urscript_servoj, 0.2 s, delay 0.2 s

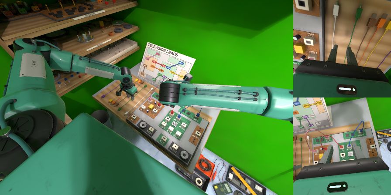R joints 90 1 -100 107 50 -96 -66, 522 106 249, 63 -7 -77, -10 -99 0, 55. L joints 92 68 -122 108 78 -58 37, 507 417 83, 7 -1 -100, 11 99 0, 27. Torso joints 761. Base. Head 32 50. Camera 121 44 707, 54 34 -77, 53 -85 0
servoj([1.5652, 0.0175, -1.7507, 1.8731, 0.8735, -1.6838, -1.1562]) # right
rq_move(127) # right
servoj([1.6023, 1.1917, -2.1302, 1.8795, 1.3530, -1.0055, 0.6488]) # left
rq_move(192) # left
set_torso([0.761])
set_base([0.000, 0.000, 0.0000])
set_head([0.5603, 0.8685])

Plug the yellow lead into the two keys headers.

servoj([1.5709, 1.1230, -2.1449, 1.5371, 1.7156, -1.4109, 0.2564]) # left
rq_move(199) # left
set_base([0.000, 0.000, 0.0001])
set_head([0.5597, 0.8672])
